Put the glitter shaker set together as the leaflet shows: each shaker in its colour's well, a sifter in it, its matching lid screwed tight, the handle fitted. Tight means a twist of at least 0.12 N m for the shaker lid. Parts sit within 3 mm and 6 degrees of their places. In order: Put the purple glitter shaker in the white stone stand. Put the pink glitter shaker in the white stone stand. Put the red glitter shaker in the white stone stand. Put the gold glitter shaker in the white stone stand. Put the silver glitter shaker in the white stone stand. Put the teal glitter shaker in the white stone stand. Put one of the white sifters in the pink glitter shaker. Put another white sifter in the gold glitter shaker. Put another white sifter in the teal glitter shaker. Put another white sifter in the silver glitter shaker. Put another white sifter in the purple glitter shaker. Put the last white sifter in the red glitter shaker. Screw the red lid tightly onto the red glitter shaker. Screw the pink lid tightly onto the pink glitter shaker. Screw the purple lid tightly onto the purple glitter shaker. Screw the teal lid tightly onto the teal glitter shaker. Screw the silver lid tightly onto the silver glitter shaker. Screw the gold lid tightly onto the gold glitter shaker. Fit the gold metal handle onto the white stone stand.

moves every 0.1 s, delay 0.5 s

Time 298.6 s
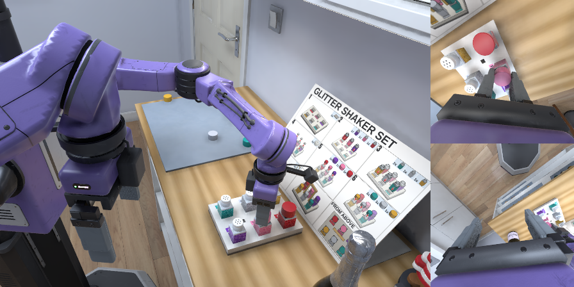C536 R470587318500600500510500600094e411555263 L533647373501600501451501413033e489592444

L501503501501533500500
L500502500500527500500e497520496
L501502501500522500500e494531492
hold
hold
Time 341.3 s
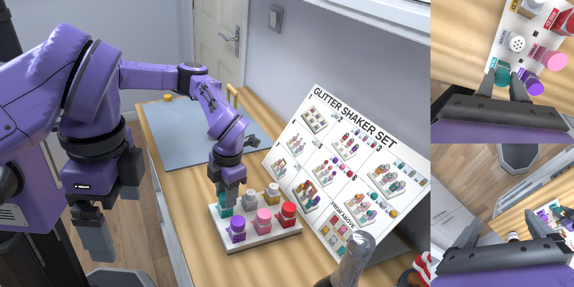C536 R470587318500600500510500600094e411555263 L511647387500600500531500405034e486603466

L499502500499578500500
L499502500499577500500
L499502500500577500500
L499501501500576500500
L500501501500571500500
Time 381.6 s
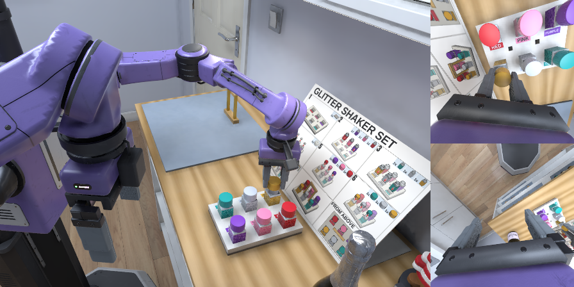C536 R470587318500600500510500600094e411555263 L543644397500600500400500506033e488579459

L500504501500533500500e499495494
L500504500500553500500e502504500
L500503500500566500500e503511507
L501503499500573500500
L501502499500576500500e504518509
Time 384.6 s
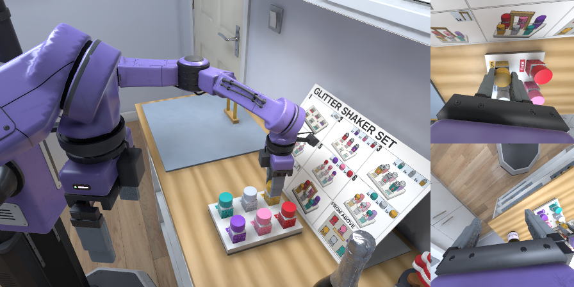C536 R470587318500600500510500600094e411555263 L543647398500600500488500401033e488595461

L501502501500545500500
L500501500500532500500e498515495
L500500499500527500500e493532487
L500501500500522500500e488547477
L501501501
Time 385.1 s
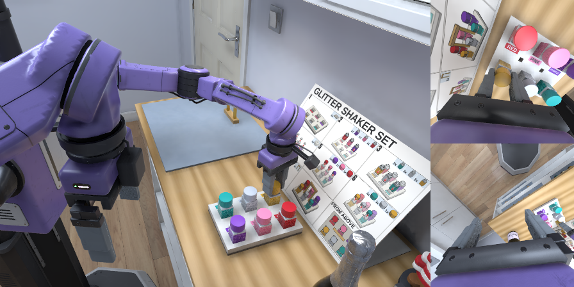C536 R470587318500600500510500600094e411555263 L544648397500600500408500460033e488602460

hold
L501502503500502500500
hold
hold
L501501502500500500514
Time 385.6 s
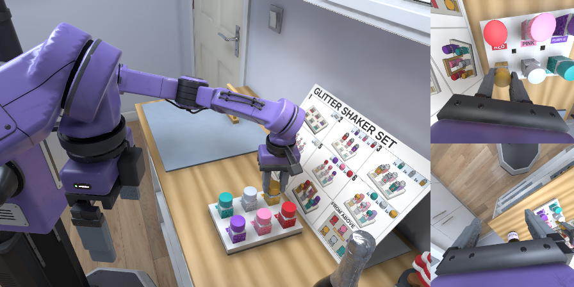C536 R471587318500600500510500600094e411555263 L544647397500600500400500503033e485613454

hold
hold
hold
L500500501500499500500
L499499500500487500500
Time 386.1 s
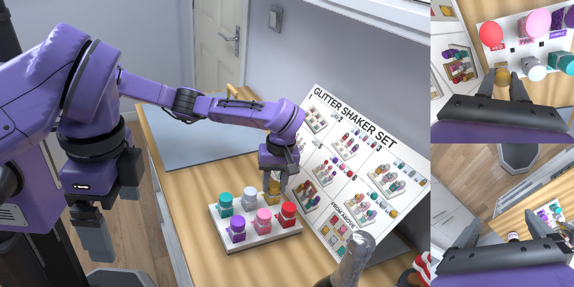C536 R470587318500600500510500600094e411555263 L544648397500600500400500506033e485615453

L499499500500471500500
L500499500500451500500
L500499500500437500500
L501499500500429500500e504487506
L500499500500425500500
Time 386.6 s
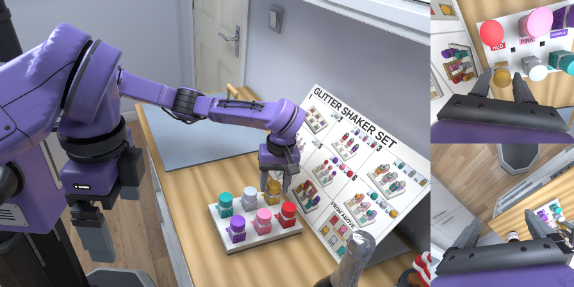C536 R470587318500600500510500600094e411555263 L544648397500600500400500503047e485615453

L500500500500424500500e502490505
L500500500500423500500
L500501500500424500500e502490504
L500500500500424500500
L500500500500424500500e502490504
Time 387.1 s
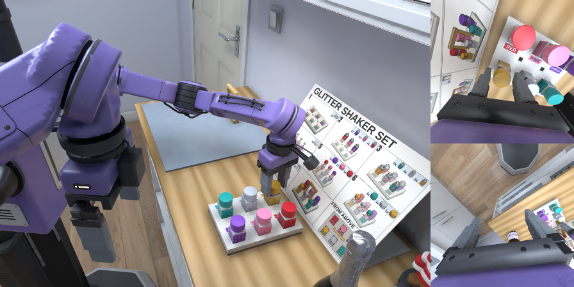C536 R470587318500600500510500600094e411555263 L544648397500600500428500430047e486610456

L501500500500423500500
L500500500500423500500e502490503
L500499500500423500500
L499499500500423500500e501488504
L499499500500424500500
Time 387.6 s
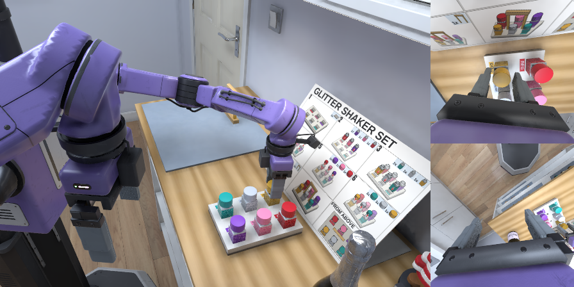C536 R470587318500600500510500600094e411555263 L543648397500600500524500403047e487605458

L500500500500429500500e501489502
L500500500500437500460
L500500500500455500460
L500500501500475500460
L500500501500490500490
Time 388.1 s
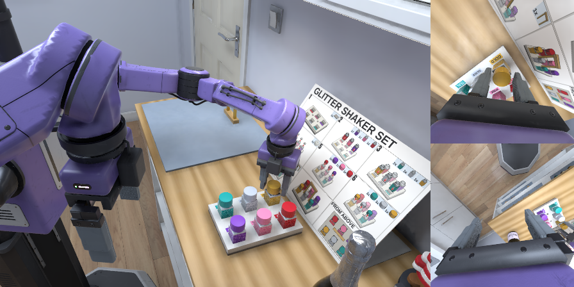C536 R470587318500600500510500600094e411555263 L543648397500600500596500473047e488600460

L500500501500498500490
L500500501500512500490e500505499
L500500501500527500500
L500500500500545500500e499510498
L500500500500558500500
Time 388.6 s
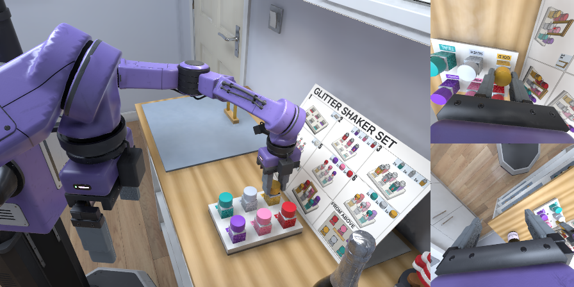C536 R470587318500600500510500600094e411555263 L543648397500600500595500532033e488597460

L500501500500566500500e498514497
L500501500500570500500
L500501500500571500500e498514496
L500501500500571499500
L500501500500571499500e498513497
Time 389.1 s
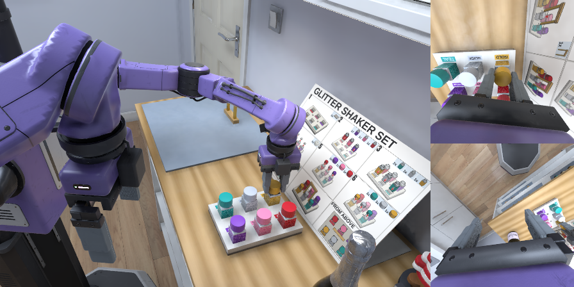C536 R470587318500600500510500600094e411555263 L543648397500600500600500493033e488599460

L500501500500571499500
L501501500500571500500e497514495
L501501500500571500500
L501501500499571500500e497514495
L501501500499572499500
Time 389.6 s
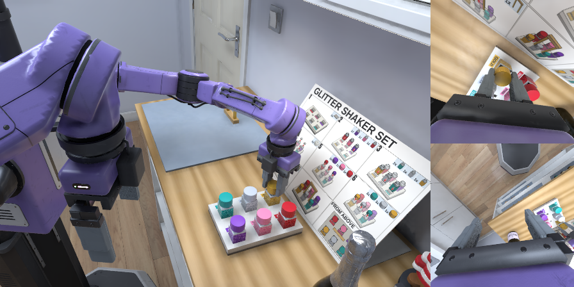C536 R470587318500600500510500600094e411555263 L543648397500600500551500414033e487604459

L501501499499572499500e497513495
L501501499499571499500
L501502499499566500500e497512494
L500502499499558500500
L500502499500542500500
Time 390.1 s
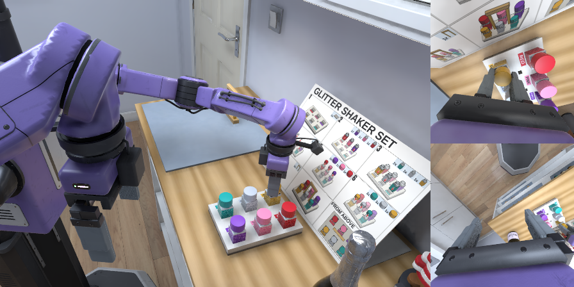C536 R470587318500600500510500600094e411555263 L543648398499600500458500409033e486608457

hold
hold
hold
L500502498499501500500
hold
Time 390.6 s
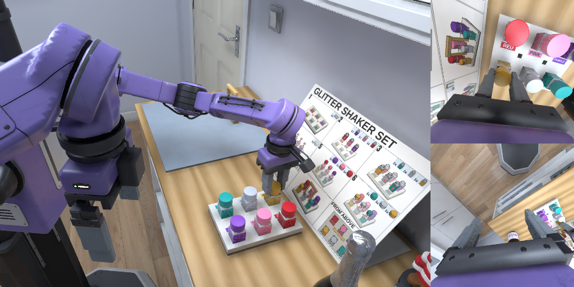C536 R470587318500600500510500600094e411555263 L544648398500600500404500473033e486612456

hold
hold
L500502498500499500514
L500502498500499500513
hold
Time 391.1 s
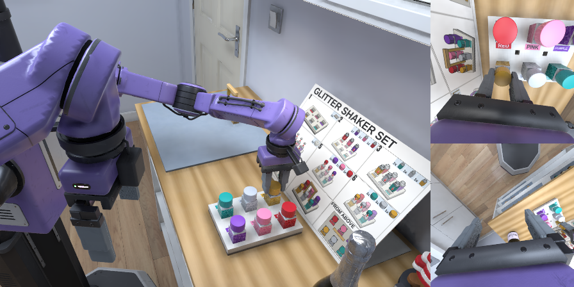C536 R470587318500600500510500600094e411555263 L544648398500600500402500482033e486612455

hold
L499499500499494500500
L499498501500479500500e500499501
L500498501500460500500
L500499500500442500500e502493503
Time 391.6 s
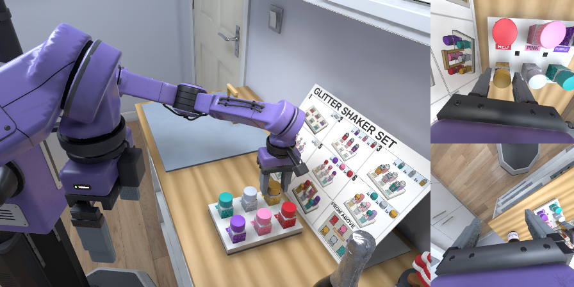C536 R470587318500600500510500600094e411555263 L544649397500600500402500482046e485612455

L500499500500431500500
L500500500500425500500e503489505
L500499500500422500500e503489505
L500500500500421500500
L500499500500421500500e502489505
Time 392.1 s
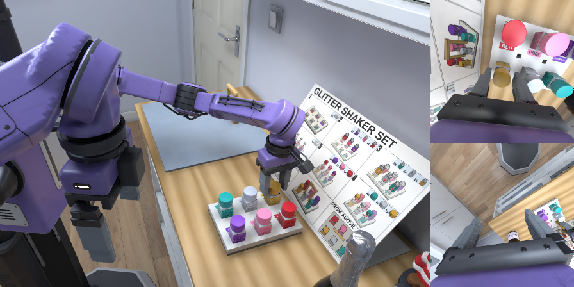C536 R470587318500600500510500600094e411555263 L544648397500600500414500450046e486611456

L500499500500422500500
L500499501500422500500e502489504
L500500501500422500500
L499500501500421500500e502489504
L499500500500421500500
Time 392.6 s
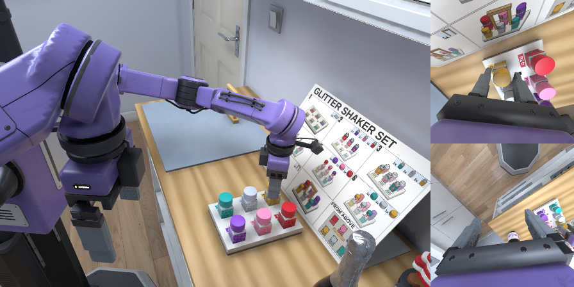C536 R470587318500600500510500600094e411555263 L543648398500600500501500400046e487606458

L499500500500424500500e502489502
L500500500500431500500
L500500500500444500460
L500500500500464500460
L500500501500482500460
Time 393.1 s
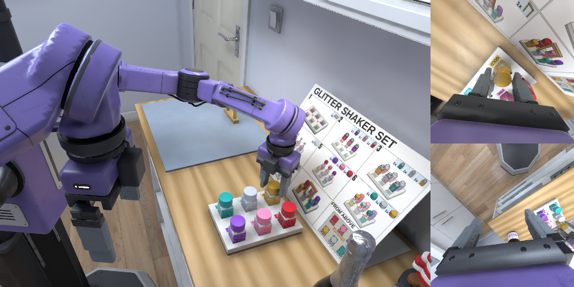C536 R470587318500600500510500600094e411555263 L542648397500600500588500453046e488601460

L500500501500494500490
L500500501500505500490e499506500
L500500500500521500490
L500500500500540500500
L500500501500558500500e499510498
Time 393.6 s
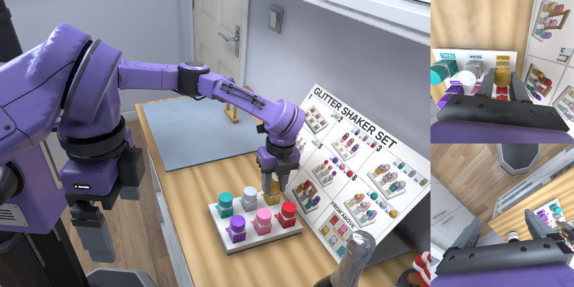C536 R470587318500600500510500600094e411555263 L542648397500600500598500522033e488597461

L501500501500569500500
L501500501500575500500e498515496
L501500500500577500500
L501500500500578499500e497515497
L500501500500578499500
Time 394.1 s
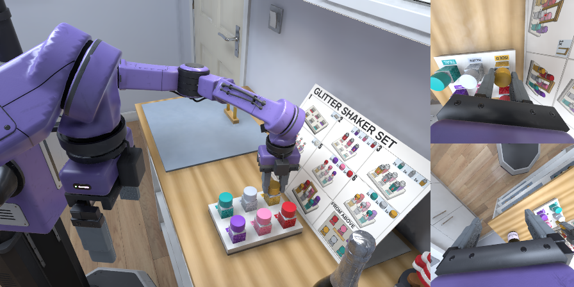C536 R470587318500600500510500600094e411555263 L542648397500600500599500489033e488599460

L500501500499578499500e498515496
L500501500500579500500
L500501499500579500500e496515495
L500501499500579500500
L500501499499578500500e496515494
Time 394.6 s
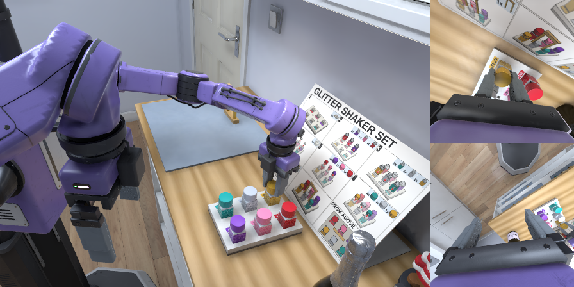C536 R470587318500600500510500600094e411555263 L543648398500600500541500409033e487604459

L500501499499575501500
L499501499499569501500e497512494
L499501498500556501500
L499501498500536500500
hold
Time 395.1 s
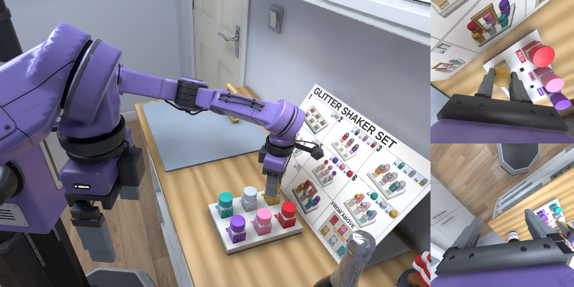C536 R470587318500600500510500600094e411555263 L544648398501600501439501421033e486609457

hold
L499501499499503501500
hold
hold
L499501499
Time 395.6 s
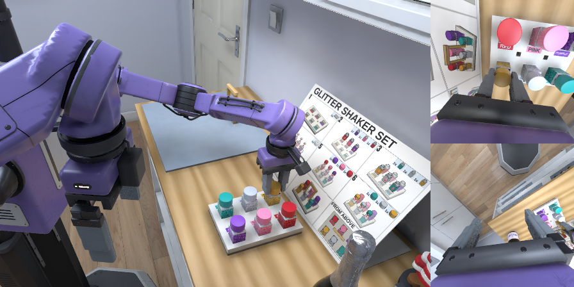C536 R470587318500600500510500600094e411555263 L544648397501600501402501478033e485612455

L499501499500501501515
L499501499500501501513
hold
L500500500500500500500
L500499500
L500491500
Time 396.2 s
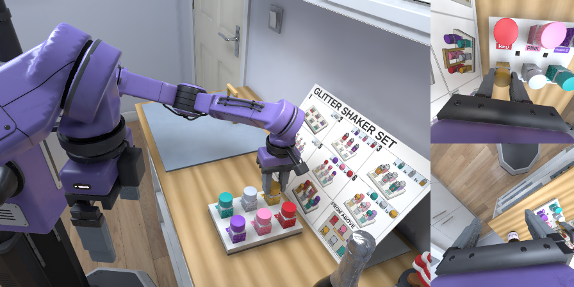C536 R470587318500600500510500600094e411555263 L544648397501600500402501480034e485612455

L500480501500499500540e503491500
L498465509500496500540e504483509
L496454520500490500536e505470523
L492449537500484500500e502462542
L489450553500479500500e497461554
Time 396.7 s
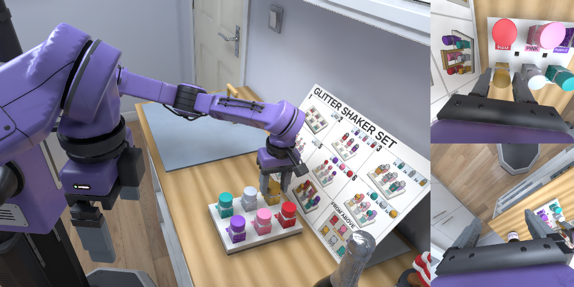C536 R470587318500600500510500600094e411555263 L544648397500600500402500481046e486612455

L486455564500475501500e489465561
L485461571500471501500e483470561
L484467575500469501500
L483472578500467501500
L484477581500465501500
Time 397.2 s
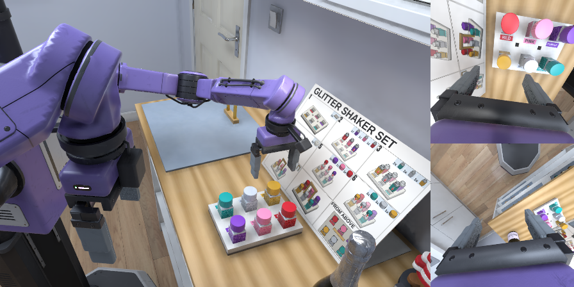C536 R470587318500600500510500600094e411555263 L542632406501600500405501467094e487601465

L486480583500464501500e463482552
L487484584500463501500e461486547
L486486583500462501500e460488542
L485491583500462501500e458491539
L483495582500462501500e455494536
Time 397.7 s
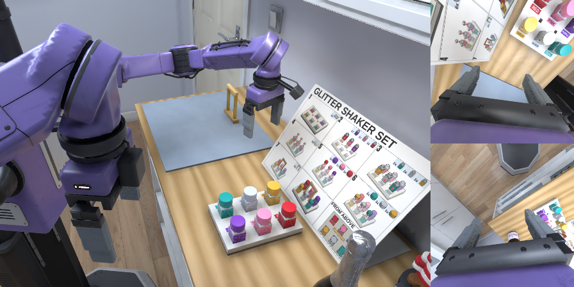C536 R470587318500600500510500600094e411555263 L536619435501600500427501432094e478591490

L482503584500463501500e456499532
L482509585501464501500
L483515584501465501500
L483519582501467500500
L484522576501471500500
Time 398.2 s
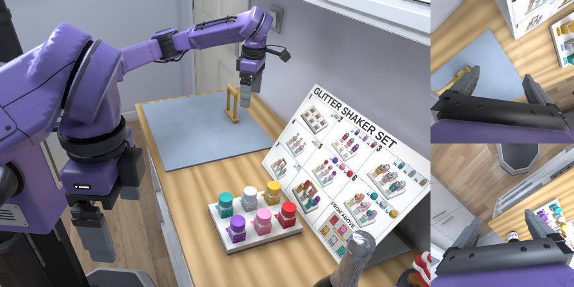C536 R470587318500600500510500600094e411555263 L530614468501600499469500405094e461586507

L485523568500476500500
L488522552500482500500
L492520536500487500500
L496514519
L498508509
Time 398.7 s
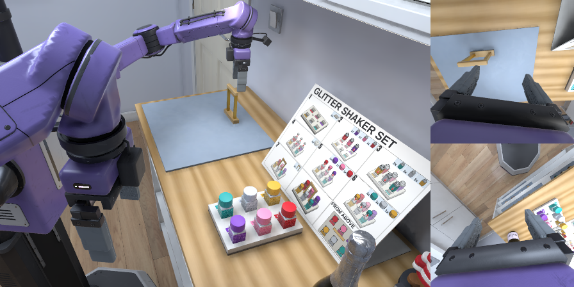C536 R470587318500600500510500600094e411555263 L524619500500600500516500401094e445587517

L499503503501499500500
hold
hold
L500508500
L501516500
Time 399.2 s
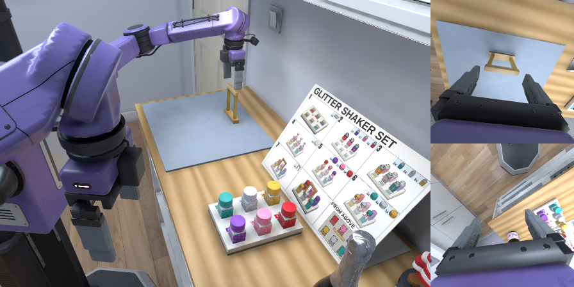C536 R470587318500600500510500600094e411555263 L521626515500600499534499406094e438588519

L501522499
L502521499
L501514499
hold
L500503500
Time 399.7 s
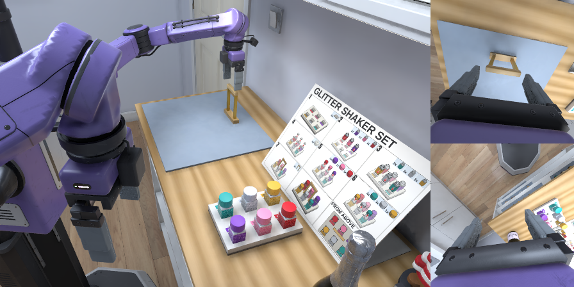C536 R470587318500600500510500600094e411555263 L520628515500600500534500406094e438588520

L500501500500500500460
L500500500500500500460
L500500500500500500460
L500500500500500500490
L500500500500500500490
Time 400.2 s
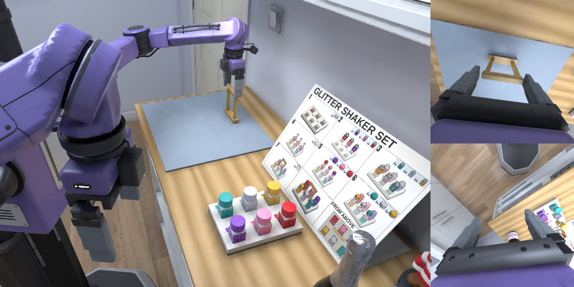C536 R470587318500600500510500600094e411555263 L521634515500600500534500406094e438589520

L500500500500500500490
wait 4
L500487500
L500474498500499500500
L501462491500496500500
L501460480500492500500
L504466462500487500500
L507476445500483500500e520498494
L507485429500480500500e524500491
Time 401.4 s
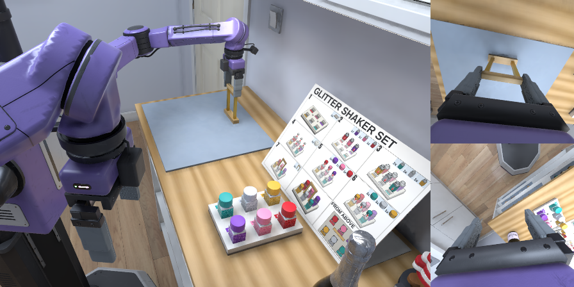C536 R470587318500600500510500600094e411555263 L521632515500600500534500406083e438588520

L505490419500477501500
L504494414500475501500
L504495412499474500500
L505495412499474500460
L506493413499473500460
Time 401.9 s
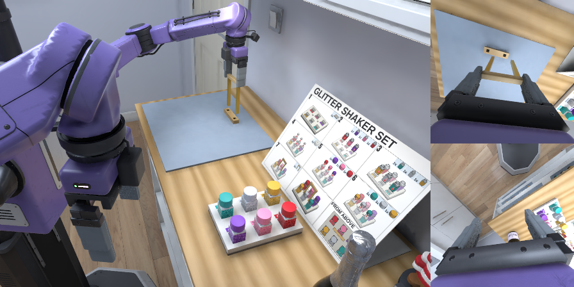C536 R470587318500600500510500600094e411555263 L522619503500600500547500412083e444587518

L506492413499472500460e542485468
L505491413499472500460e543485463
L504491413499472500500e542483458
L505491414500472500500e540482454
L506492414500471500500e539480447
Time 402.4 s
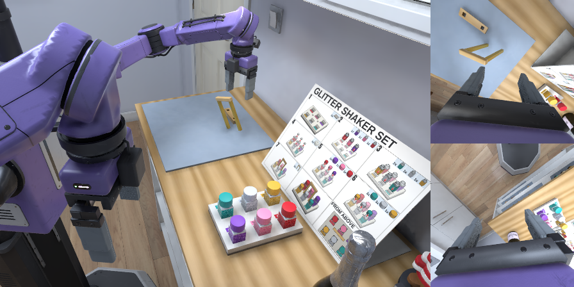C536 R470587318500600500510500600094e411555263 L524617469500600500574500433055e457584510

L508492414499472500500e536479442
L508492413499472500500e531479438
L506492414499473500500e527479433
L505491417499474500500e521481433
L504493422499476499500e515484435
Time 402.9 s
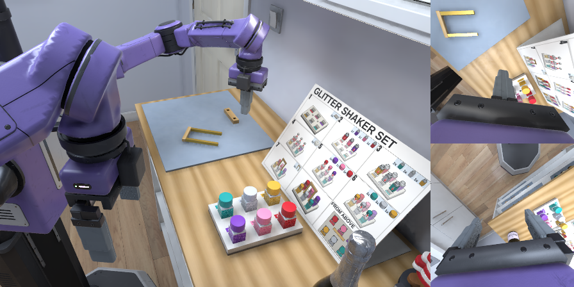C536 R470587318500600500510500600094e411555263 L526613435500600500594500465000e474577493

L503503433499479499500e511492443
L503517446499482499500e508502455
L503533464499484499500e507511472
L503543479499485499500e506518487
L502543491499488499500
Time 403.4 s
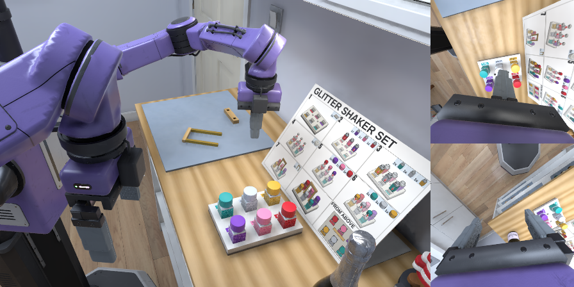C536 R470587318500600500510500600094e411555263 L528610401499600500600501502000e485569467

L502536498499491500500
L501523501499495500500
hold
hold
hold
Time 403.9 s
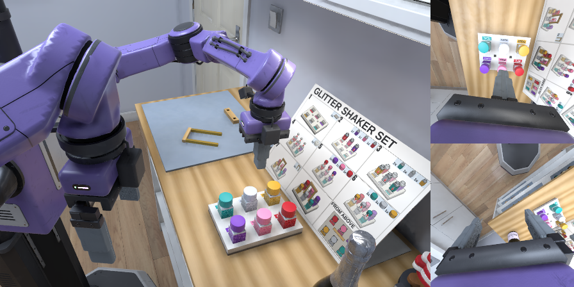C536 R470587318500600500510500600094e411555263 L529619382499600500597501526000e487572455

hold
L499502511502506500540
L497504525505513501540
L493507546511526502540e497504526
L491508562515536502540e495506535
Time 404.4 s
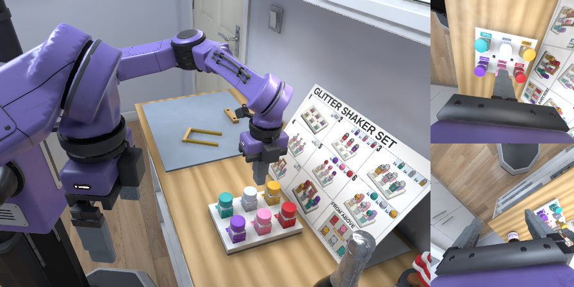C536 R470587318500600500510500600094e411555263 L529627382499600499595501532000e488574456

L490509577519546500540e491508547
L490508585522553497514e486509555
L489506589523557494500e478514566
L489506588523558491500e469521573
L490505584521558488500e457527579
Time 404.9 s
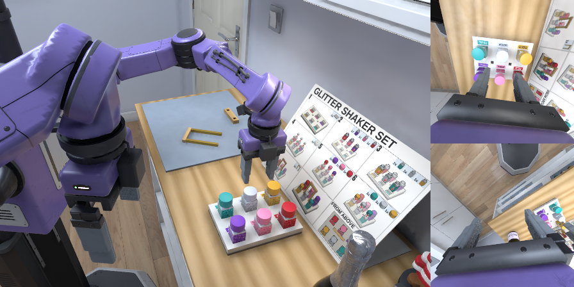C536 R470587318500600500510500600094e411555263 L528628391499600505599500516066e487575462

L490505580519556485500e443532581
L491505573515550484500e432531577
L491505565512543485500
L493504551509532488500
L495502538506523491500
